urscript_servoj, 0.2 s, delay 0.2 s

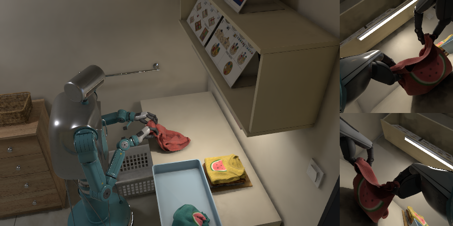R joints 11 15 -48 132 -39 -45 43, 449 1 145, 73 30 -61, 57 22 79, 0, tips 16 40 123, 21 55 125, 4 55 124. L joints -7 18 -16 136 -6 -26 17, 466 134 124, 75 -24 -61, -58 18 -79, 1, tips 16 -42 123, 21 -58 125, 4 -58 125. Torso joints 262. Base. Camera 293 -1432 1378, 14 79 -60, 98 -20 -3
servoj([0.1840, 0.2695, -0.8400, 2.3034, -0.6892, -0.7824, 0.7592]) # right
rq_move(255) # right
set_thumb([0.016, 0.040, 0.123]) # right
set_index([0.021, 0.055, 0.125]) # right
set_middle([0.004, 0.055, 0.124]) # right
servoj([-0.1305, 0.3065, -0.2752, 2.3670, -0.1063, -0.4466, 0.3004]) # left
rq_move(252) # left
set_thumb([0.016, -0.042, 0.123]) # left
set_index([0.021, -0.058, 0.125]) # left
set_middle([0.004, -0.058, 0.125]) # left
set_torso([0.262])
set_base([0.000, 0.000, 0.0000])

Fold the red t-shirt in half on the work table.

servoj([0.4513, 0.2286, -0.8122, 2.3458, -0.3712, -1.0757, 0.6040]) # right
rq_move(254) # right
set_thumb([0.017, 0.053, 0.118]) # right
set_index([0.020, 0.046, 0.122]) # right
set_middle([0.005, 0.053, 0.123]) # right
servoj([0.1128, 0.3412, -0.2985, 2.4436, 0.0092, -0.8126, 0.3022]) # left
rq_move(255) # left
set_thumb([0.016, -0.053, 0.119]) # left
set_index([0.020, -0.048, 0.121]) # left
set_middle([0.004, -0.054, 0.123]) # left
